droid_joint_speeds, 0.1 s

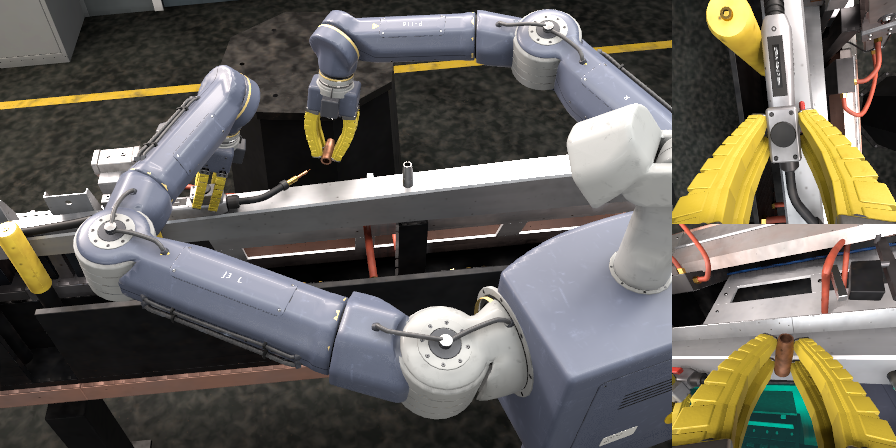R joints 103 -9 -103 55 -91 93 63, 634 198 1108, -6 18 -98, -49 -86 -12, 16. L joints 100 55 -97 98 -146 125 73, 610 451 1102, 8 34 -94, 97 -26 -1, 31. Camera -341 451 2008, 65 -17 -74, -32 -95 -6

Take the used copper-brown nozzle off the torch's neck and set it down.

[0.06, 0.05, 0.03, 0.09, 0.05, 0.03, -1.58, 0.99, 0.00, 0.00, 0.00, -0.01, 0.00, 0.00, 0.00, 0.97]
